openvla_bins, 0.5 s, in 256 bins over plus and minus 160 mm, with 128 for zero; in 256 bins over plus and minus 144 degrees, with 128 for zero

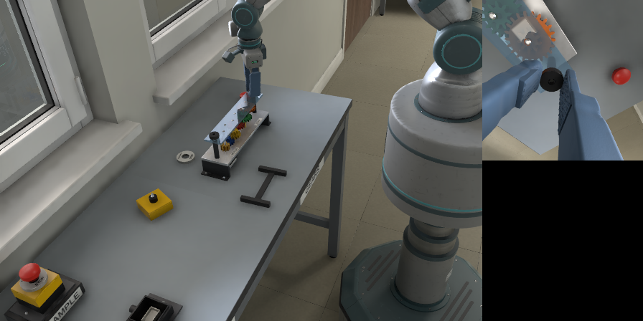R 32 -221 1469, 6 73 68, -22 -65 72, 25. Base. Camera 858, -8 -79 -61

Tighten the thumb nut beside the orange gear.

131 128 128 129 137 135 0 128 128 128
